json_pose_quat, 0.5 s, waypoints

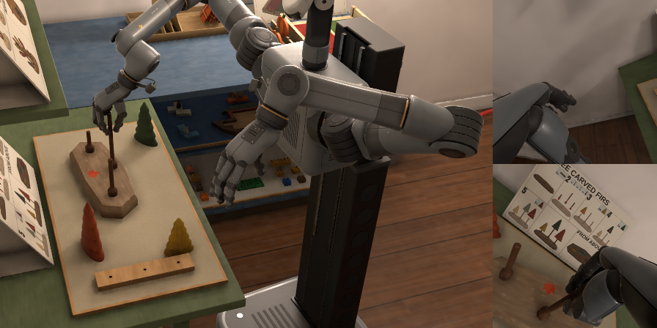R 489 -307 184, 1 1 -100, 99 -13 1, 8, tips 17 31 124, 24 56 125, 6 54 125, -13 40 67. L 416 314 417, 0 0 -100, -96 -28 0, 96, tips 17 13 122, 29 -106 123, 6 -107 125, -18 -107 121. Camera 964 1304 1297, -40 -70 -59, -89 46 5
{"right": {"position": [0.489, -0.307, 0.184], "rotation": [0.000, -0.752, -0.659, -0.007], "gripper": 0.008, "thumb": [0.017, 0.031, 0.124], "index": [0.024, 0.056, 0.125], "middle": [0.006, 0.054, 0.125], "ring": [-0.013, 0.040, 0.067]}, "left": {"position": [0.416, 0.314, 0.417], "rotation": [0.002, -0.800, 0.600, 0.000], "gripper": 0.096, "thumb": [0.017, 0.013, 0.122], "index": [0.029, -0.106, 0.123], "middle": [0.006, -0.107, 0.125], "ring": [-0.018, -0.107, 0.121]}}

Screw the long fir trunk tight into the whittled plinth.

{"right": {"position": [0.489, -0.307, 0.183], "rotation": [0.002, -0.933, -0.361, -0.004], "gripper": 0.000, "thumb": [0.020, 0.055, 0.116], "index": [0.023, 0.044, 0.120], "middle": [0.006, 0.044, 0.119], "ring": [-0.013, 0.040, 0.061]}}
